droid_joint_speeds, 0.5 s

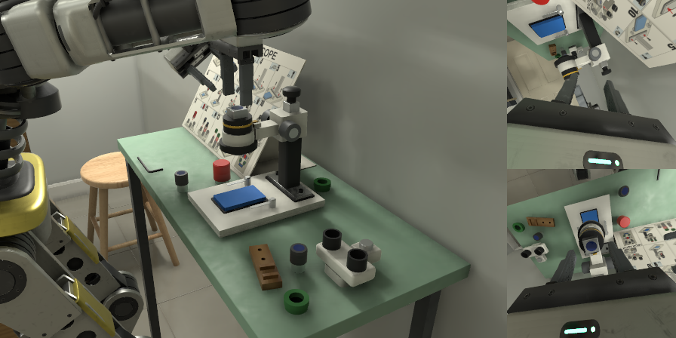R joints 103 36 -92 116 102 -91 -105, 370 -103 238, 1 1 -100, -8 100 1, 60. L joints 84 64 -98 131 -105 16 -34, 394 48 231, 35 -84 -41, 82 7 57, 50. Torso joints 406. Base. Camera 78 -847 484, 36 82 -44, 92 -40 -1

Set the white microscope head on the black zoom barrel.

[0.00, 0.13, 0.01, -0.01, 0.01, -0.06, -0.14, 0.00, 0.00, 0.00, 0.00, 0.00, 0.00, 0.00, 0.00, 0.55, 0.000, 0.000, 0.000, 0.000]
